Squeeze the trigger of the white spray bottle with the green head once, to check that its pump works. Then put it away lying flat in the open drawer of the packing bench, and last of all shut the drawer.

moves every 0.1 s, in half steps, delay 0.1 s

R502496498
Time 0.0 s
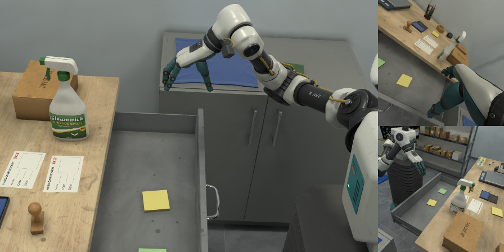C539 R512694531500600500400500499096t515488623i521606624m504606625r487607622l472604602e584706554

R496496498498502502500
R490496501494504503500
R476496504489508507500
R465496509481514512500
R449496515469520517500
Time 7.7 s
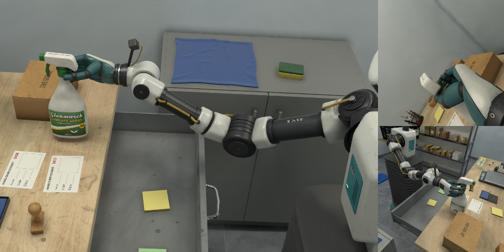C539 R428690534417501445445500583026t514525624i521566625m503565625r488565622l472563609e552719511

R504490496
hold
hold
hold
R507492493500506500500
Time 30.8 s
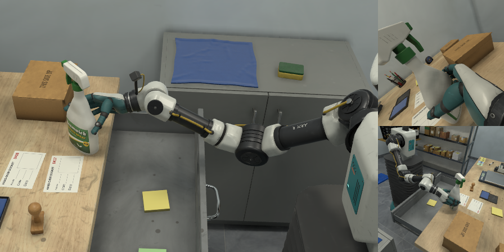C539 R438722523435534432428499569096t515488623i521607623m504602625r487602621l473597606e562730513

Rm500486500l499504498
Rt500535503i500483505m500476499r500492501l500494503
Ri500484505
hold
Rm500478499l500498501
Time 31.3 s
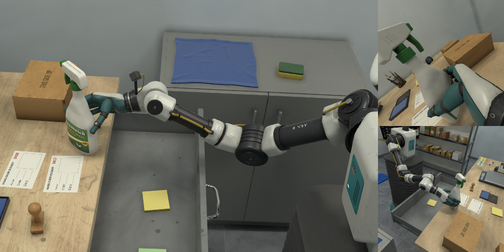C539 R438722523435534432428499569096t515488623i521605624m504601625r487601621l473594608e561730513

hold
hold
hold
R504498498
hold
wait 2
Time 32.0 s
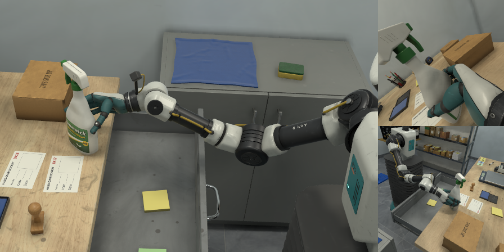C539 R438722523435534432428499569096t515488623i521604624m504601625r487601622l473593608e562730514

R502490496t499537503m500479499r501494501
R504480496
R514458499504500496500
R531436505512498495500
R551432514525494492500
R566450520539490487500t504536504i500484504m502479499r501493501
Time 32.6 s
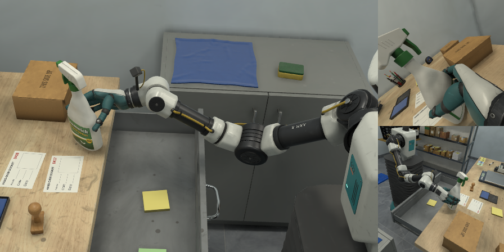C539 R441716524436539434427498568096t512488622i520604625m503601625r487601621l472594608e563729517

R568476524547488484500
R567490526549486484500
R564504524547486482500t505538504m501481499
R564508524547486482500
R560518523547484482500
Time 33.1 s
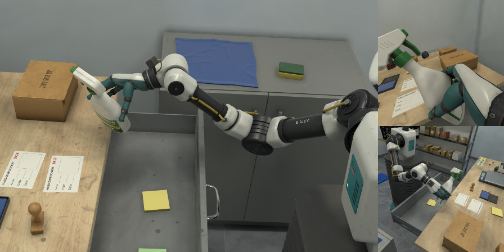C539 R458715531451571450419484557096t513486622i521604625m503599626r487600622l472594608e570729526

R556526523547484482500
R552538524547482482500
R548548526546482480500i499485503r500495501
R544556524544480480500
R540564523544480480500
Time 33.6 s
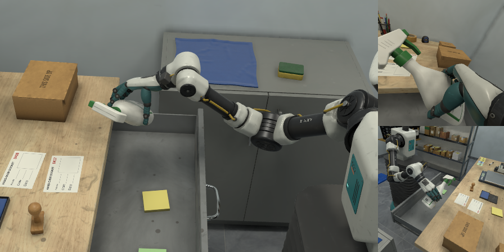C539 R472727538470593478409479537096t515486622i520603625m503599626r487599622l472594608e577732530

R540570523542480480500
R542578524542480478500t500539504i500488503m502482499
R544582526542478478500
R546586526542478478500t498538504
R544588526540480480500
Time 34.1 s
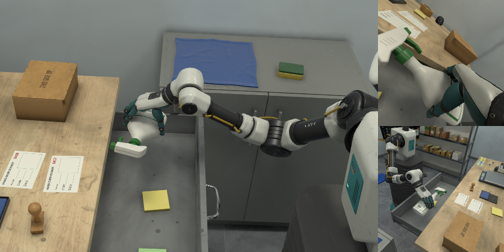C539 R483749546489599510402487512096t517487623i521604625m504599626r487599622l472594608e585738528

R540588525537480483500t497537504
R528582520529486485500
R515572513517492490500t496537504
R504556502508496497500
R500542498
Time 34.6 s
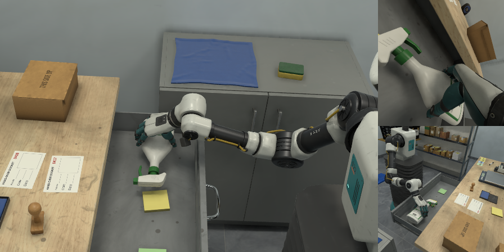C539 R490771553498594533400499498096t517487623i521604625m504599626r487599622l472594608e591744523

R498524496t495537503r501495501
R500512496
hold
hold
R502498498
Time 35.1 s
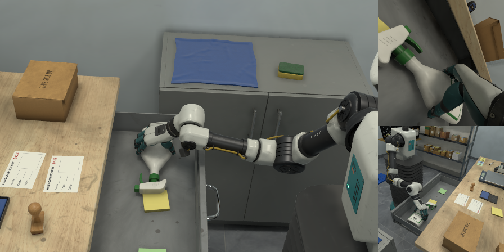C539 R489777553497594534400498497096t514488623i520604625m504600626r488600622l472594608e591745521

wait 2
R502492498
hold
Rt499537504i500486504m501480499r500495501
hold
R502492498500500500500
hold
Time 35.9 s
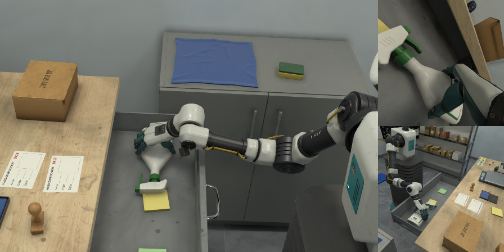C539 R489777552498594533400498497096t513486622i521605625m505599626r488600622l472594608e591745521

Rt501538504m500481499r500496501
R502492498
R502496498t500526505i500490503m500487500r500497500
Rt499507502i500497501m500496500r500499500
Rt499499500i500501500m500501500r500502500l500501500
Rt499498499i500504498m500504500r500503500l500503499
Rt499496498i500508496m500506499r500505499l500506497
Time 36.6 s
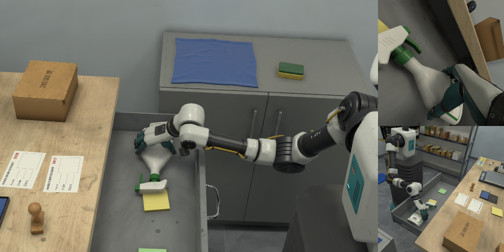C539 R489777553498594533400498497096t514484621i521606624m504601626r488601622l473594608e591745521

R502496498t501489494i500517489m500515493r500517492l500520487
Rt501488493i500511493m500512494
Rt500493495m500511493
Rt499500498m500507496r500505497l499506496
Rt501502500l499503498
